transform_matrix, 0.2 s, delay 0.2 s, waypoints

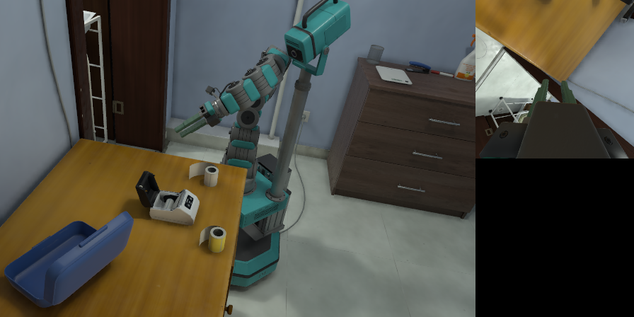R 383 38 857, 72 -35 -60, 66 11 74, 26. Camera 1010 992 1539, -57 -60 -56, -78 61 14
matrix: 0.195 0.665 0.721 0.383 0.930 0.107 -0.350 0.038 -0.310 0.740 -0.598 0.857; gripper: 0.026

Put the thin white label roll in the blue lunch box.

matrix: 0.233 0.589 0.774 0.414 0.972 -0.125 -0.198 0.077 -0.020 0.798 -0.602 0.857
